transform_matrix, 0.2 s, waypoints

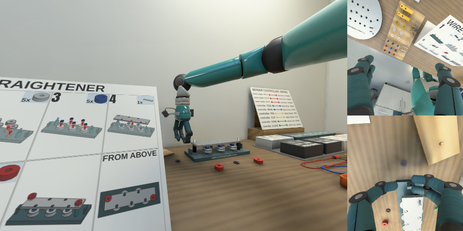R 498 -394 76, 0 -1 -100, 92 -40 0, 25, tips 0 -22 129, 12 20 130, -12 19 130. L 487 283 377, 0 0 -100, 0 -100 0, 126, tips 0 75 145, 12 -74 147, -12 -74 147. Base. Head -41 2. Camera 175 -60 200, 75 -66 -4, -66 -75 0
right matrix: 0.400 0.916 -0.003 0.498 0.916 -0.400 -0.013 -0.394 -0.013 0.003 -1.000 0.076; gripper: 0.025; thumb: 0.000 -0.022 0.129; index: 0.012 0.020 0.130; middle: -0.012 0.019 0.130
left matrix: 1.000 0.002 -0.001 0.487 0.002 -1.000 0.001 0.283 -0.001 -0.001 -1.000 0.377; gripper: 0.126; thumb: 0.000 0.075 0.145; index: 0.012 -0.074 0.147; middle: -0.012 -0.074 0.147
base: 0.000 0.000 0.000
head: -0.722 0.037

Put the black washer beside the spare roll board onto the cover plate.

right matrix: 0.400 0.917 -0.002 0.502 0.916 -0.400 -0.012 -0.379 -0.011 0.002 -1.000 0.055; gripper: 0.019; thumb: 0.000 -0.018 0.127; index: 0.012 0.016 0.128; middle: -0.012 0.015 0.128
head: -0.720 0.037
